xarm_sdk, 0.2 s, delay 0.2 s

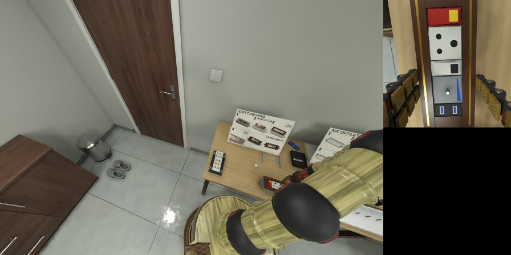R 205 -462 841, 0 1 -100, 90 -44 0, 85. Base. Camera 50 176 1742, 63 -7 -77, -12 -99 0
arm.set_servo_cartesian([205.4, -462.0, 840.8, -179.8, -0.2, 64.0])
arm.set_gripper_position(548)
base.move(0.0, 0.0, 0.0)

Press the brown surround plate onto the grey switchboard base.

arm.set_servo_cartesian([205.3, -462.2, 833.6, -179.8, -0.1, 63.9])
arm.set_gripper_position(474)
